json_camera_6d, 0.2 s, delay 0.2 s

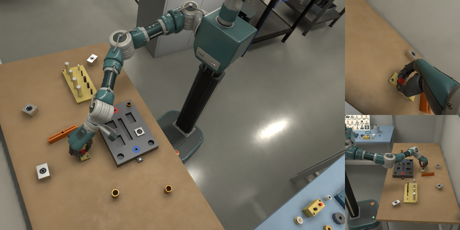R -370 151 966, -21 54 81, -73 47 -50, 13, tips 15 32 125, 24 60 126, 6 60 125, -10 41 65, -21 39 59. Base. Camera 980, 21 -54 -81
{"arm": {"position": [-0.370, 0.151, 0.966], "rotation": [0.650, 0.699, -0.298, -0.730, 0.466, -0.499], "gripper": 0.013, "thumb": [0.015, 0.032, 0.125], "index": [0.024, 0.060, 0.126], "middle": [0.006, 0.060, 0.125], "ring": [-0.010, 0.041, 0.065], "little": [-0.021, 0.039, 0.059]}, "base": [0.000, 0.000, 0.000]}

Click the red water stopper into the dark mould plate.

{"arm": {"position": [-0.369, 0.148, 0.961], "rotation": [0.650, 0.699, -0.298, -0.730, 0.466, -0.499], "gripper": 0.000, "thumb": [0.017, 0.053, 0.116], "index": [0.021, 0.049, 0.121], "middle": [0.006, 0.049, 0.120], "ring": [-0.010, 0.041, 0.061], "little": [-0.021, 0.040, 0.055]}, "base": [0.000, 0.000, 0.000]}
